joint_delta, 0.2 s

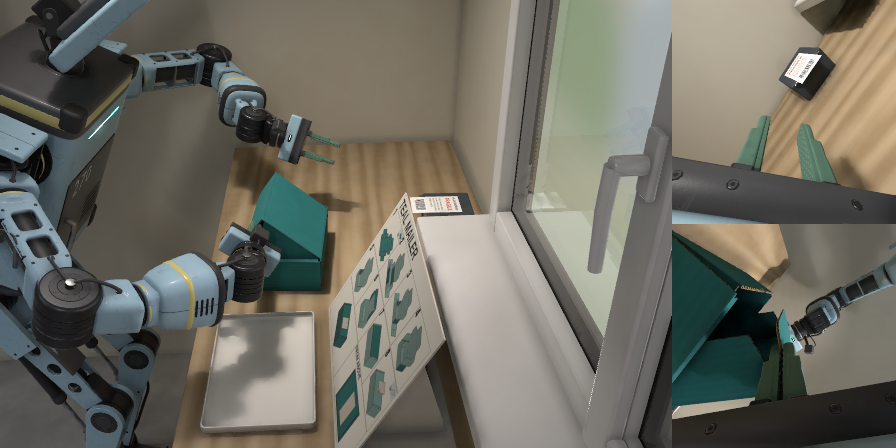R joints 88 52 -82 96 -17 50 -64, 476 -97 142, -10 99 -11, -82 -2 58, 2. L joints 104 56 -97 120 0 -57 27, 612 226 166, 95 -11 -30, -32 -39 -86, 31. Torso joints 422. Base. Camera 753 -1312 876, -8 86 -51, 100 8 -2

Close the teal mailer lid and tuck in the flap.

R451502528508468477365498 L522448470371470622411500 T501 B500500500
